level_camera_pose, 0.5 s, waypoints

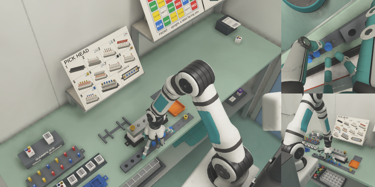R 67 1358 786, 0 100 0, -69 0 73, 35, tips 0 -26 146, 109 -35 132, 15 20 146, -15 20 147, -109 -36 133. Camera 1409, 0 78 63, 100 0 0
R517840447500600500431500573035t500500500i500500500m500500500r500500500l500500500

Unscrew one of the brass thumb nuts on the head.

R519814455500600500513500599035t500501500i503499497r499501500l497499497
